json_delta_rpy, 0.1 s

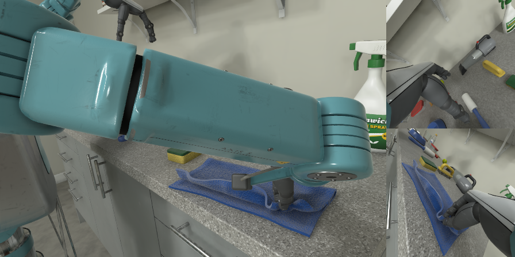R 410 -568 33, 19 18 -97, 72 65 26, 0, tips 16 39 125, 22 54 126, 3 51 125. L 472 -23 344, 0 0 -100, -100 0 0, 96, tips 15 12 123, 21 -106 124, 4 -106 125. Camera 68 -784 291, 58 76 -29, 77 -63 -11

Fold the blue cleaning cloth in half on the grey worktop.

{}
